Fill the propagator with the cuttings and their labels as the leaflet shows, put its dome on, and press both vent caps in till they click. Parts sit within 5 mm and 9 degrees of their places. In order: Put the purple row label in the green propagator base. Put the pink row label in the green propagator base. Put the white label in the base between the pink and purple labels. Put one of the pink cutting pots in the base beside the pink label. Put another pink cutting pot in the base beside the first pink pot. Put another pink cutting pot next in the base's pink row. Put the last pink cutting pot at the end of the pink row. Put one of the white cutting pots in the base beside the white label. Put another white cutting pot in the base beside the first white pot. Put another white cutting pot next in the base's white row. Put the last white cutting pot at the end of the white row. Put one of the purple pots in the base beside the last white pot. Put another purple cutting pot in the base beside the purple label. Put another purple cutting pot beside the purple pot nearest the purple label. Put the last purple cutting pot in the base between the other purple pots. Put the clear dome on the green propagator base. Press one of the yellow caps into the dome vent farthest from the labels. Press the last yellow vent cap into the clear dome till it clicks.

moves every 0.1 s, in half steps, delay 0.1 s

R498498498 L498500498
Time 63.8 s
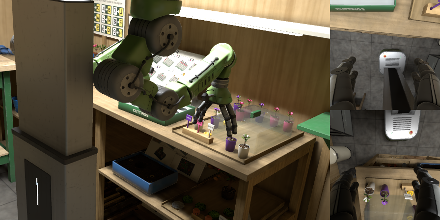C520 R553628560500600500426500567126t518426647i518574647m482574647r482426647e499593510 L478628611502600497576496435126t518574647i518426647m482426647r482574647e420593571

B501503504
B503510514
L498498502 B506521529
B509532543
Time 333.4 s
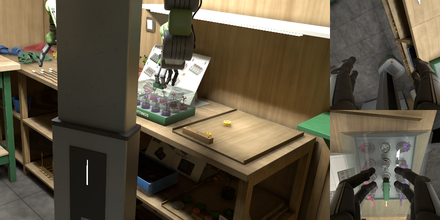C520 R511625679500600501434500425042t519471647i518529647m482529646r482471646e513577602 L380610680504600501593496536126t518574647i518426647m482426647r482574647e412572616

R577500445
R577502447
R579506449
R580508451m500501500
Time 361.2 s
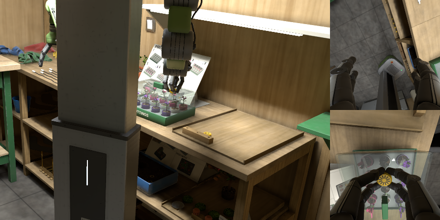C520 R517629671499600501434500425001t520493644i518510645m482512645r482484646e515582594 L380610680504600501593496536126t518574647i518426647m482426647r482574647e412572616

R498502492
R500504496
hold
R502506496
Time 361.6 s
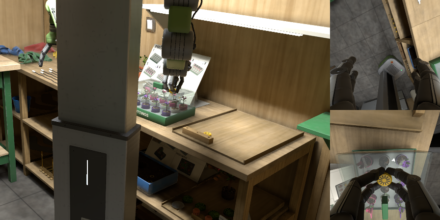C520 R517629671499600501434500425001t520493644i518510645m482512645r482484646e515582594 L380610680504600501593496536126t518574647i518426647m482426647r482574647e412572616

R502508498
R500508496
R498504496
R498504498
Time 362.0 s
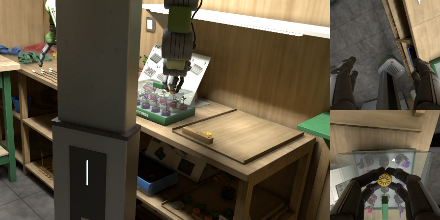C520 R517630671499600501434500425001t520493644i518510645m482512645r482484646e515582594 L380610680504600501593496536126t518574647i518426647m482426647r482574647e412572616

R498504500
R498500500
R500502500
R500500502
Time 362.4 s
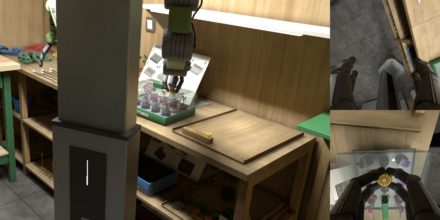C520 R517629671499600501434500425001t520493644i518510645m482512645r482484646e514582595 L381610680504600501593496536126t518574647i518426647m482426647r482574647e412572616

R502498502t498509495i500481491m500481491r500523490
R502500502t498511494i500479489m500478489r500525488
Rt498508496i500483492m500482492r500521491
Rt498507497i500485493m500484493r500519492
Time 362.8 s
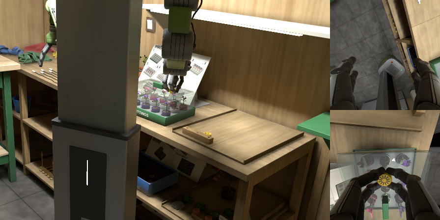C520 R517629672499600500434500425001t520493644i518510645m482512645r482484646e515581595 L380610680504600501593496536126t518574647i518426647m482426647r482574647e412572616

Rt498509496i500482492m500482492r500522491
Rt498507496i500486493m500485493r500519492
hold
Rt499506497i500486494m500486494r500518493
Rt499499499i500494497m500493497r500510496
Rt499489502i500506501m500505500r500499500
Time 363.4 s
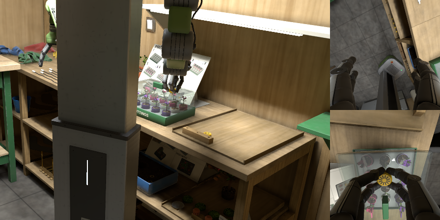C520 R517629672499600500434500425002t520493644i518511645m482513646r482484646e515581596 L380610680504600501593496536126t518574647i518426647m482426647r482574647e412572616

Rt499484502i500513501m500511501r500492500
Rt499484503i500514502m500512501r500492501
Rt499489501i500512501m500510501r500492501
Rt499493501i500508501m500507501r500496501
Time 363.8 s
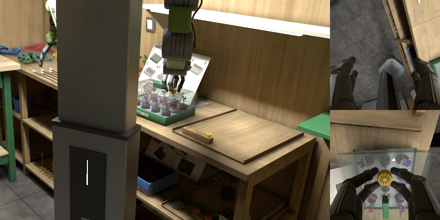C520 R517629672499600500434500425029t519477646i518522646m482523646r482478646e515581596 L380610680504600501593496536126t518574647i518426647m482426647r482574647e412572616

Ri500506500
Rt500501500i500499500m500499500r500502500
Rt500509498i500488497m500489497r500511497
Rt500516495i500477493m500478493r500521493
